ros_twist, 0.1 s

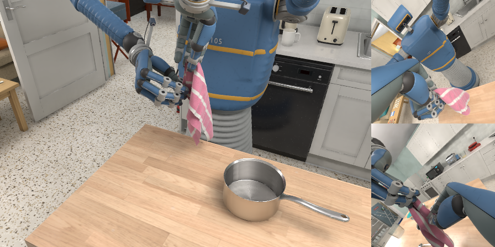R 616 62 250, -2 95 -32, 100 2 0, 0, tips 26 63 198, 36 84 201, 7 79 198, -22 81 194. L 621 101 356, 5 -20 -98, 97 26 0, 0, tips 26 -63 198, 36 -84 201, 7 -80 199, -22 -80 193. Camera 1427 462 737, -74 -36 -57, -43 90 1

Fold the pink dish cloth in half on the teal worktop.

right_twist: {linear: {x: 0.003, y: -0.106, z: 0.084}, angular: {x: -0.32, y: 0.02, z: -0.02}}
right_gripper: {position: 0.000}
right_thumb: {thumb_x: 0.000, thumb_y: 0.000, thumb_z: 0.000}
right_index: {index_x: 0.000, index_y: 0.000, index_z: 0.000}
right_middle: {middle_x: 0.000, middle_y: 0.000, middle_z: 0.000}
right_ring: {ring_x: 0.000, ring_y: 0.000, ring_z: 0.000}
left_twist: {linear: {x: 0.000, y: 0.001, z: 0.000}, angular: {x: 0.00, y: 0.00, z: 0.00}}
left_gripper: {position: 0.000}
left_thumb: {thumb_x: 0.000, thumb_y: 0.000, thumb_z: 0.000}
left_index: {index_x: 0.000, index_y: 0.000, index_z: 0.000}
left_middle: {middle_x: 0.000, middle_y: 0.000, middle_z: 0.000}
left_ring: {ring_x: 0.000, ring_y: 0.000, ring_z: 0.000}
